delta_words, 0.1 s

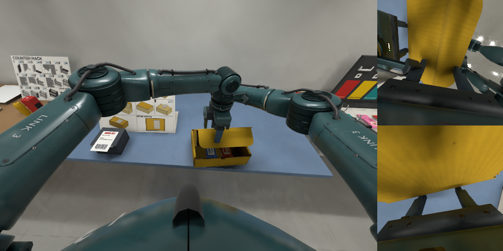R 126 491 474, 1 100 -5, -100 0 -3, 70. L 103 382 347, 0 100 0, 2 0 -100, 66. Base. Head 0 45. Camera 561, 0 71 71, 100 0 0

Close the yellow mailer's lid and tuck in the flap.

R down 1 near 8 tipaway 0 close 1 L down 2 away 2 tipaway 0 close 1 B500500500 E499500
